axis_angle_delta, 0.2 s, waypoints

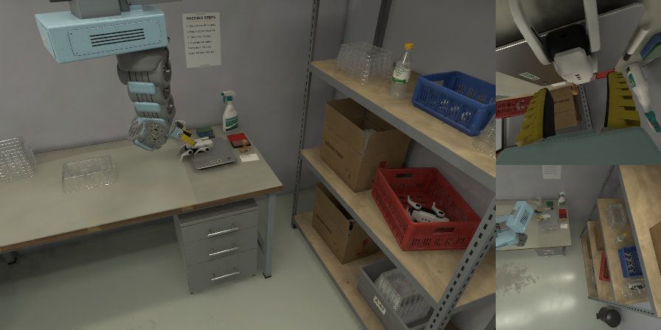R 459 452 109, 73 -18 -66, 23 97 0, 80. Base. Camera -246 -1066 1043, 48 67 -56, 81 -58 0

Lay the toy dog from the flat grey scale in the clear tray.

position: 0.6 -0.1 -1.8; rotation: 0.68 0.68 0.26 0.5; gripper: 7.9
